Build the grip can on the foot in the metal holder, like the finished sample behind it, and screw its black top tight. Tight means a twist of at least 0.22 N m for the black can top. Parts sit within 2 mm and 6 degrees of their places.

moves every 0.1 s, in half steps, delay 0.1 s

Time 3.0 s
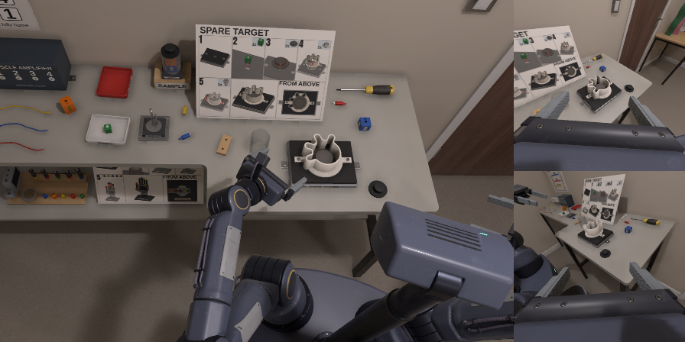C561 R670761368429546553564510576110e660695294 L542748387558545568576500436110e499719270

hold
R500496500 L500496500
R500484500e500486500 L500484500e500486500
R500470500e500468500 L500470500e500470500
R500458500e500458500 L498458499e500460500
R498450499e497458497 L498452499e503458499
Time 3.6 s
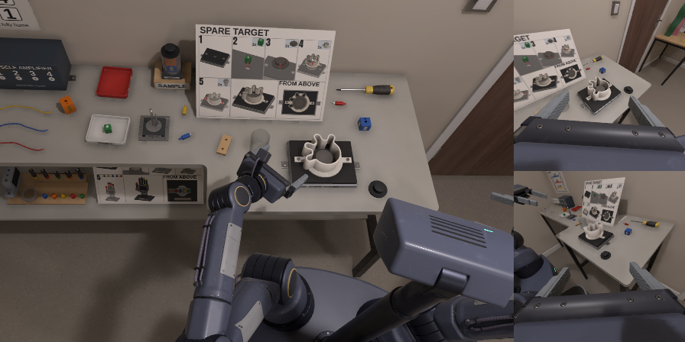C561 R670755368429546553564510576110e660690293 L542742387558545568576500435110e499713270

R498450499e497458497 L500452500e503458499
R500454500e498458499 L500452500e502458501
R500462500e502460501 L500460500e500460500
R500464500e502462501 L498464499e498462499
R498458499e500460500 L498460499e500460500
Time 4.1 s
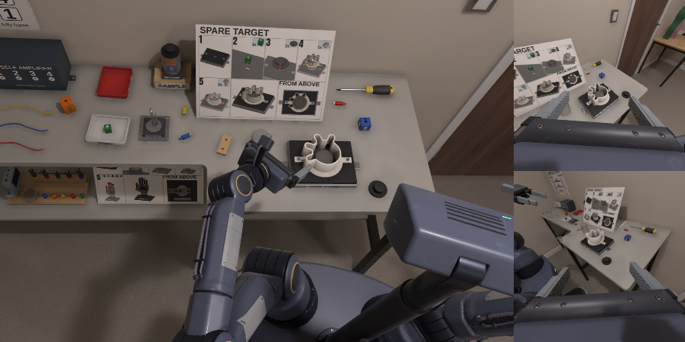C561 R670743368429546553564510576110e659678293 L542730387558545568576500435110e500702270

R500456500e498458499 L500458500e500460500
R500460500e500460500 L500460500e500460500
R500462500e500460500 L500462500e500460500
R498462499e502460501 L500462500e500460500
R498470499e503460503 L498468499e496462500
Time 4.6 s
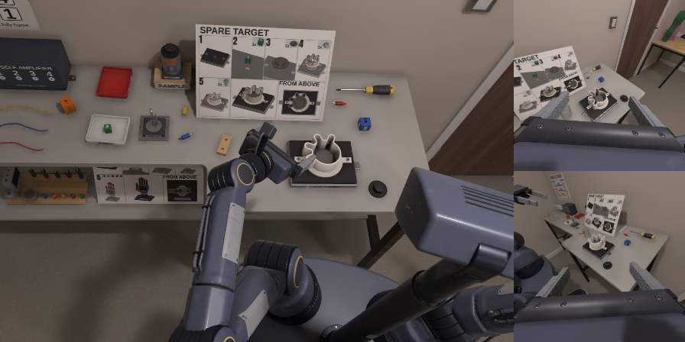C561 R670731368429546553564510576110e659667293 L542719387558545568576500436110e500691270

R498482499e505470504 L498482499e496472500
hold
R500498500
L500498500
hold
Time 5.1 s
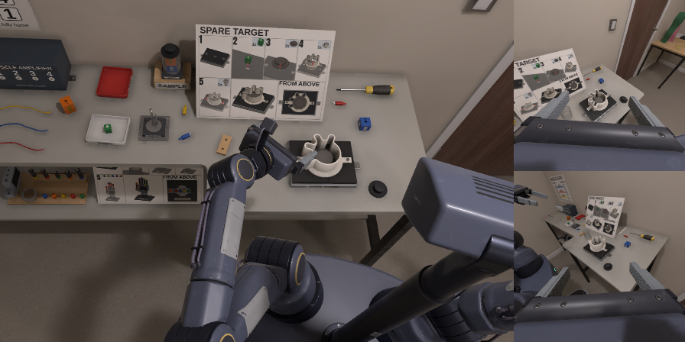C561 R670729368429546553564511576110e660663294 L542716387558545568576500435110e499687270

hold
B500501497
B498504488
B496509474
B494514460
B492518449
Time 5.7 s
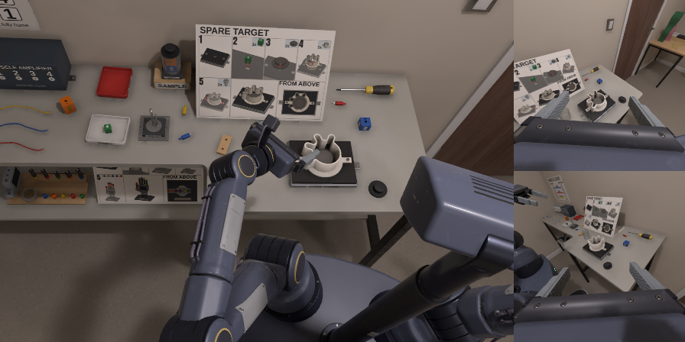C561 R671729363432546557568511573110e656663287 L545716389561545565573500431110e493687275

B490522438
B490524431
B490524430
B490525429
B490524431
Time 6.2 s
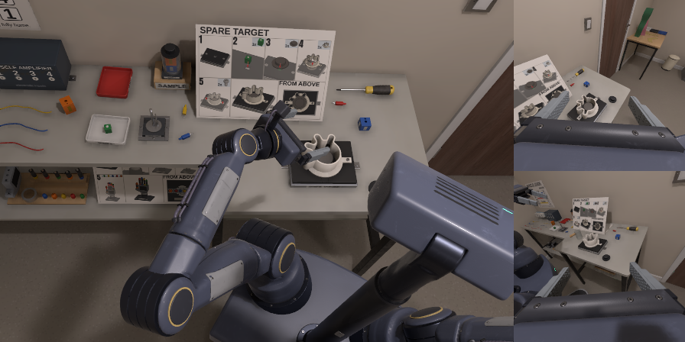C561 R671729334450546574585510551110e637663266 L556716393577545546551500414110e477687297

B491521438
B492518447
B493515458
B495510471
B498505485
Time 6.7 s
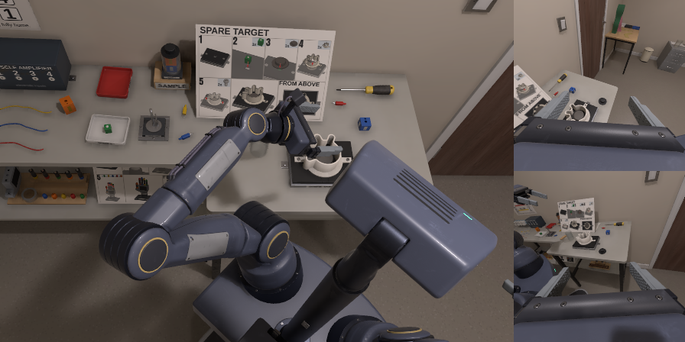C561 R666729316464546581593510536110e620663255 L563716395584545531535500406110e468687314

hold
hold
hold
hold
L506512511499502504460
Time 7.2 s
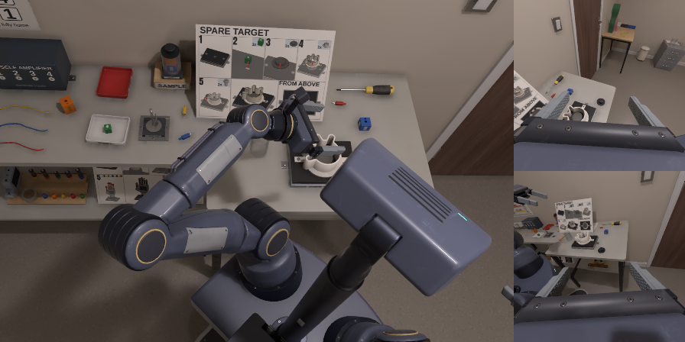C561 R666729315465546582593510534110e620663255 L564716395584545530534500406110e468687315

L518526524496502509460
L533544541493504517460
L542558553493506523500
L545568561492506525460
L543566560492504525465
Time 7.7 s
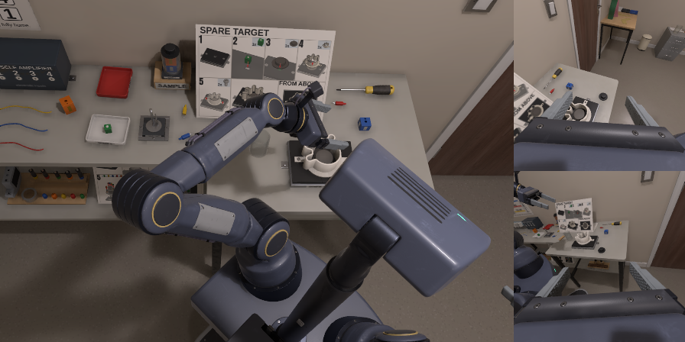C561 R666729315465546582593510534110e620663255 L573729407576560523530499404076e480672336

L541566559492506525500
L544568558494506526500
L544568558494506526500
L544566558494506526500
L546568559494506526500
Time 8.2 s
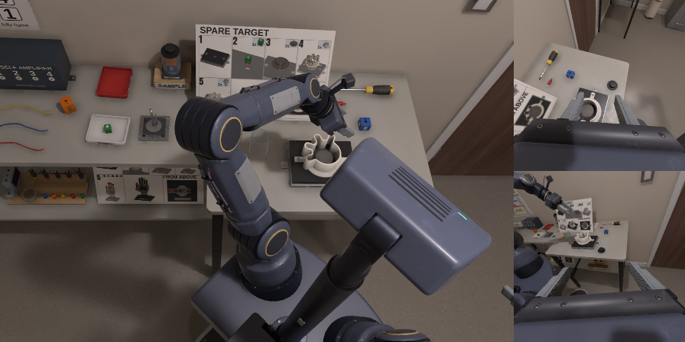C561 R666729315465546582593510534110e620663255 L584746421562577515524500403056e505664364

L544566558494504526500
L544566558494504526500
L544566558496506526500
L543564560496506526500
L541560561496506526500
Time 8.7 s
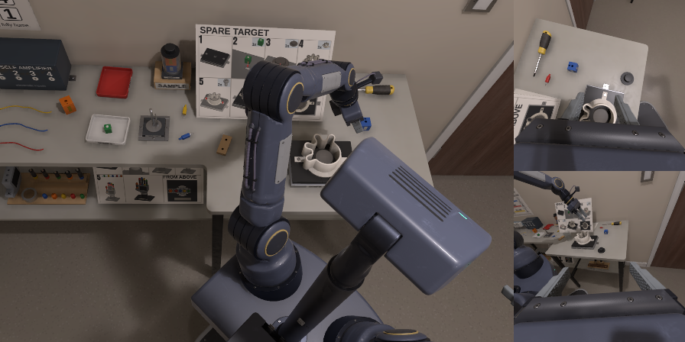C561 R666729315465546582593510534110e620663255 L597766438541591507519500402056e533670386

L541558561497506525500
L541558561497506525500
L542562564498506527500
L540560563498506527500
L541560561499506525500
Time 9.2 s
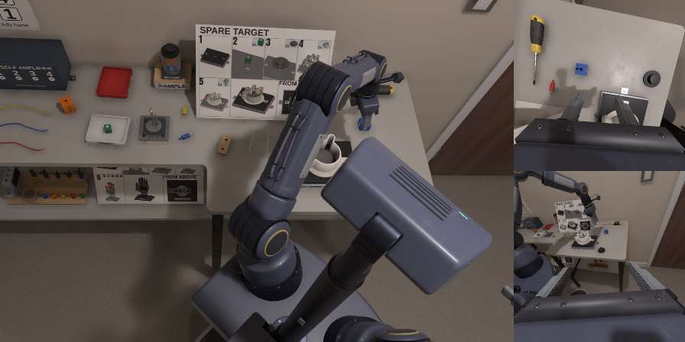C561 R666729315465546582593510534110e619663255 L609783455517599502513500401056e560691400

L537554553498506521500
L529544541500504517500
L516526530502502511500
L507510516
L500502504500500500500
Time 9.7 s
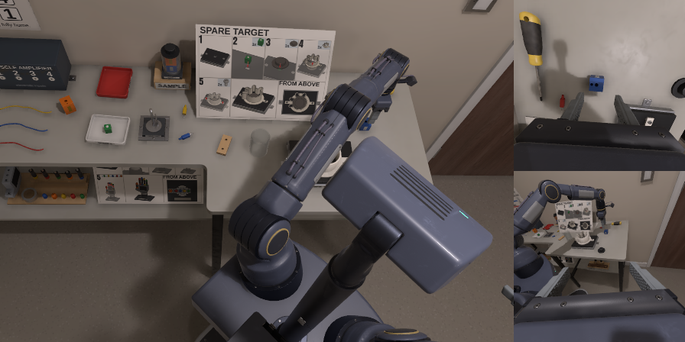C561 R666729315465546582593510534110e619663255 L617794466500600500509500400056e573713406

L500498500500500500500
hold
hold
hold
hold
L497496497
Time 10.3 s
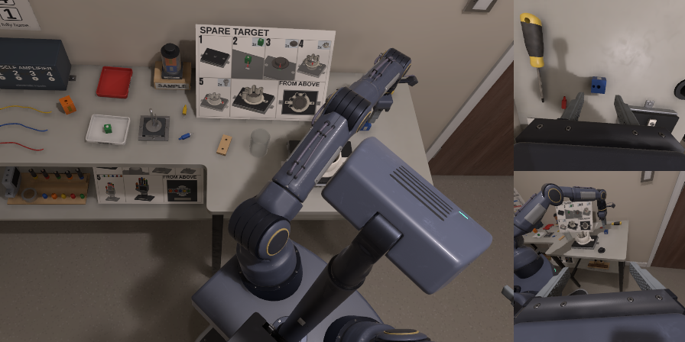C561 R666729315465546582593511534110e619663255 L617795467500600500509500400056e573714406

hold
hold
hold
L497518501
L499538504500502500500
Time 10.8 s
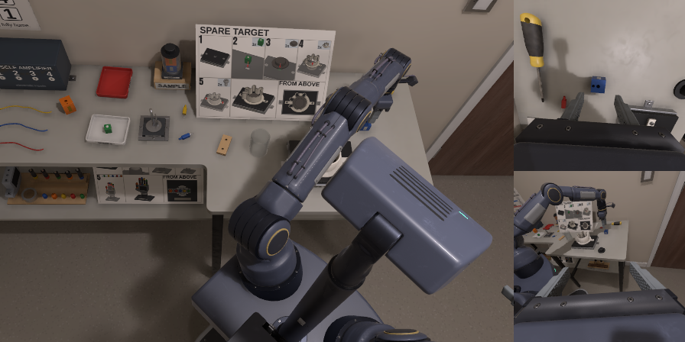C561 R666729315465546582593510534110e619663255 L617797467500600500509500400056e573714406

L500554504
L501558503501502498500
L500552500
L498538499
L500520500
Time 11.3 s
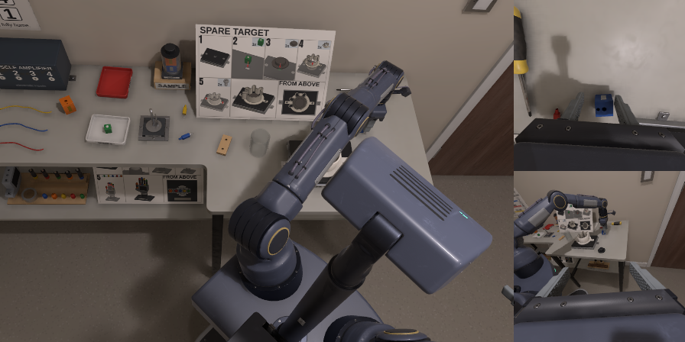C561 R666729315465546582593511534110e619663255 L618810467500600500507500400056e574723409

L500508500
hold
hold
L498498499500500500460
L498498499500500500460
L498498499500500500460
